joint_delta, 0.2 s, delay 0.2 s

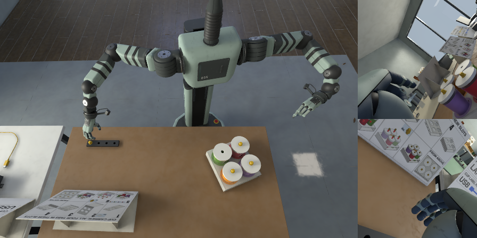R joints 98 130 75 98 45 6 -92, 208 -654 155, 0 1 -100, 83 -56 0, 44, tips 13 11 104, 18 68 105, 3 67 105, -11 68 102. L joints 117 109 59 101 43 -58 -136, 355 375 257, 29 -55 -78, -37 69 -63, 61, tips 13 11 103, 13 -89 104, 6 -36 62, -8 -34 56. Torso joints 800. Base. Camera 734 -228 1106, -48 4 -87, 17 98 -5

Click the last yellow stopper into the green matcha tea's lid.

R549414382257411435480499t500500500i500500500m500500500r500500500 L500500500500500500499499t501499500m500500500r500500500 B500500500
